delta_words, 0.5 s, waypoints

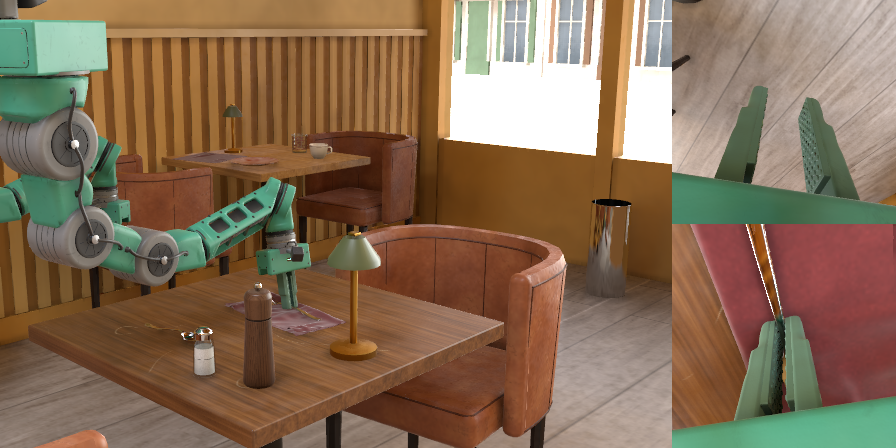R -96 598 1804, 13 98 -15, -75 0 -66, 6. L -544 539 2023, 0 100 0, -93 0 38, 28. Base. Camera 1351, 0 22 98, 100 0 0

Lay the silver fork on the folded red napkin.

R up 4 open 20 L right 0 tipaway 0 B500500500
